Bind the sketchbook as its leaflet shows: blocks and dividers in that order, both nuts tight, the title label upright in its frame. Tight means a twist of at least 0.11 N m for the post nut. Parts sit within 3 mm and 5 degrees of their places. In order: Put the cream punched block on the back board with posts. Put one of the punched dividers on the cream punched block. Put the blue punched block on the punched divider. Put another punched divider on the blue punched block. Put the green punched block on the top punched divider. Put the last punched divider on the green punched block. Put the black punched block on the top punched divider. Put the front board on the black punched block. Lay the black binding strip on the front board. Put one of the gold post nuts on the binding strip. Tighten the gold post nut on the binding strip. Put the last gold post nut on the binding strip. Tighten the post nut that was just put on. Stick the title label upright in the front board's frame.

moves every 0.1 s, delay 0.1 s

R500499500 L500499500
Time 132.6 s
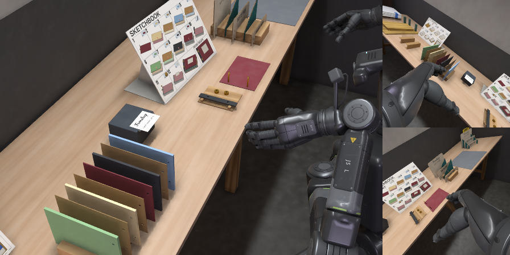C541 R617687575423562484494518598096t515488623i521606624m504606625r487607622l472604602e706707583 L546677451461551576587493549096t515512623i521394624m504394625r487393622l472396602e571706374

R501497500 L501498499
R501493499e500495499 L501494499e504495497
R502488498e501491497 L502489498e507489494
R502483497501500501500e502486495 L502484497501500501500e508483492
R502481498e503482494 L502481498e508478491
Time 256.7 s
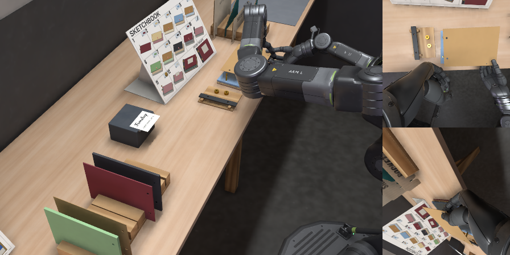C541 R577743636401485507486597520000t515542624i519554625m504552624r488548621l472551609e681725568 L569719588575562524563423503024t515473624i521434625m504434625r487433622l473431609e542677498

R500504499
R500504499
R500504499
hold
hold
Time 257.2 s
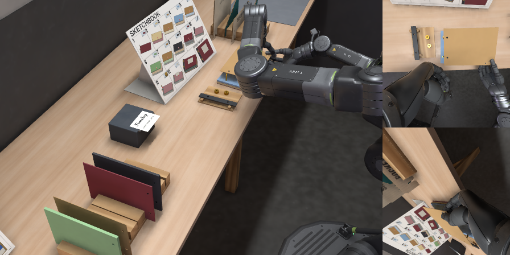C541 R577745636402484509486597520000t515542624i519554625m504552624r488548621l472551609e681726568 L569719588575562524563423503024t515473624i521434625m504434625r487433622l473431609e542677498

R501503499
hold
hold
R501504498
Rm500497499
R502504498
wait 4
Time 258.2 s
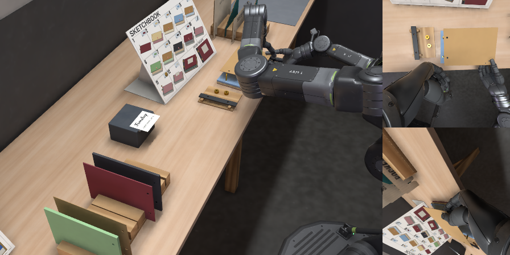C541 R577745636402485509487597520000t515542624i519554625m504551625r488547621l472551609e681725568 L569719588575562524563423503024t515473624i521434625m504434625r487433622l473431609e542677498

hold
R502504497
hold
Rr500499499
hold
R502504497
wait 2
R502500497e499502496
R502497497
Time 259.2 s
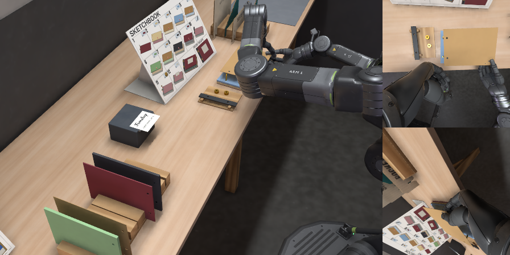C541 R577745636402485509487597520000t515542624i519554625m504551625r488548621l472551609e681726568 L569719588575562524563423503024t515473624i521434625m504434625r487433622l473431609e542677498

R501493498
R501489499
R501488499
R501489499
R500489499
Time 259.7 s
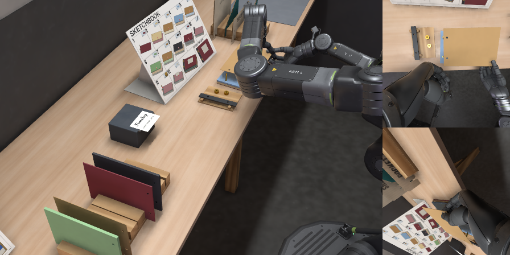C541 R577742635402485509487597520000t515542624i519554625m503552625r488549621l472551609e681726567 L569719588575562524563423503024t515473624i521434625m504434625r487433622l473431609e542677498

R500490499t501530485i500482492m501496498r500499499
R500493499
Ri499484493r500498499
Ri496491497
Ri495494497m500495497
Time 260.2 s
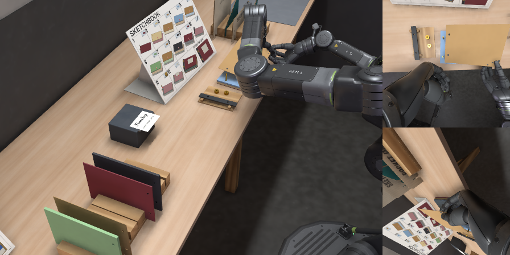C541 R577739635402485509487597520000t515541624i526551625m504553625r487552622l472551609e682726568 L569719588575562524563423503024t515473624i521434625m504434625r487433622l473431609e542677498

Rt502530485i495490496r501495498
Ri497485494m500494497
Rt502527486i498481492
hold
Rt502529485i495487494
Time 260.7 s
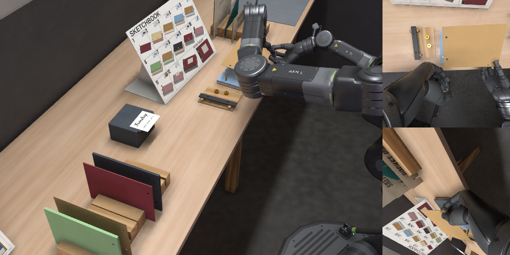C541 R577739635402485509487597520000t515543624i526554626m503553625r487551622l472551609e682726568 L569719588575562524563423503024t515473624i521434625m504434625r487433622l473431609e542677498

Ri492495498r502493497
R501498499t503531485i493493497
R502495502500500499500t504529485i496485493
R504492507501500497500t504527486i497479490m501494497r500496498
R506491513501500495500
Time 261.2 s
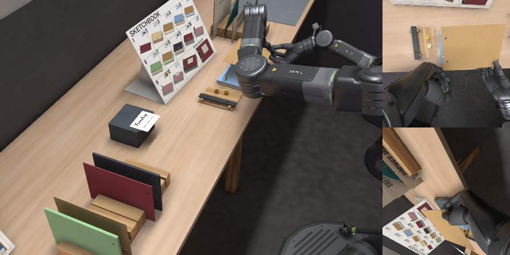C541 R578738636401485509487597520000t514544624i522557626m503553625r488550621l472551609e682725568 L569719588575562524563423503024t515473624i521434625m504434625r487433622l473431609e542677498

R508493517501501493500i496482492
R508494518501501493500
R508495517500501493500
R505496511500501495500i499480491
R502497504
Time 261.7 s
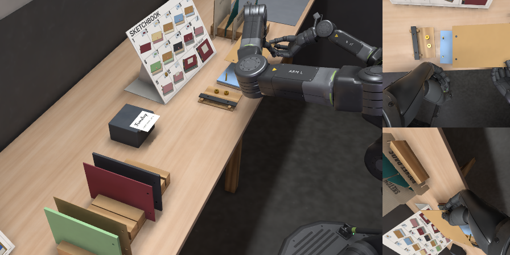C541 R581736644401496510498598521000t514544624i520555626m503553625r487550621l472551609e682720575 L569719588575562524563423503024t515473624i521434625m504434625r487433622l473431609e542677498

hold
R501498499i500479490r501497499
hold
hold
Ri498482491r501495498
